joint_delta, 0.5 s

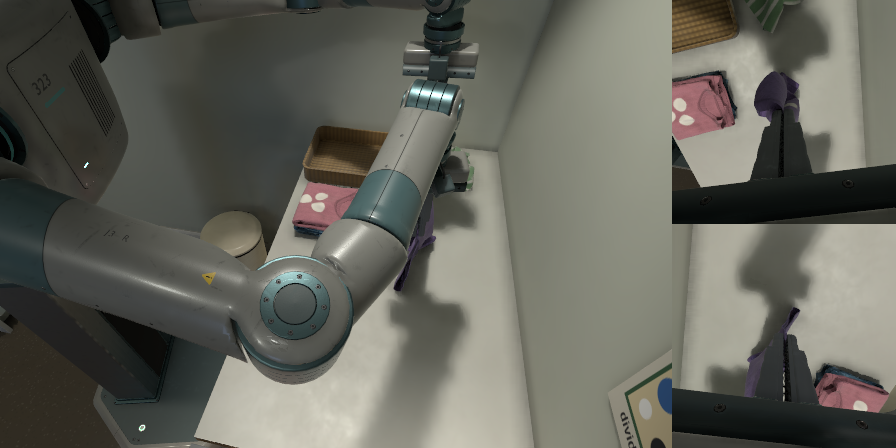R joints 79 24 -76 89 -103 94 -22, 678 -92 232, 8 5 -100, -99 10 -7, 3. L joints 89 21 -78 72 85 -95 -59, 739 115 309, 6 -7 -100, 94 -33 8, 2. Torso joints 779. Base. Camera 507 -563 772, 3 67 -74, 100 -5 -1

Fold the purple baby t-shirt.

R575543507576573571603499 L579480512538549425603498 B500500500
